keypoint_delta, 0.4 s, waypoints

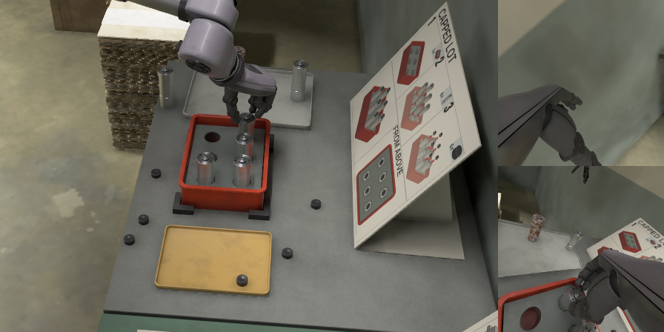R 25 825 1019, 0 100 0, 78 0 62, 29, tips 15 23 125, 22 67 125, 5 68 126, -12 43 56, -28 40 51. L 375 716 1750, 0 100 0, -97 0 24, 96, tips 15 12 123, 26 -105 124, 5 -106 125, -16 -106 122, -40 -102 103. Base. Camera 1751, 2 69 73, 100 -4 0

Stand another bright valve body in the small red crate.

R428482563488500487511500514t500493500i501510500m500510499r500498509l500498508 L500500500 B500500500
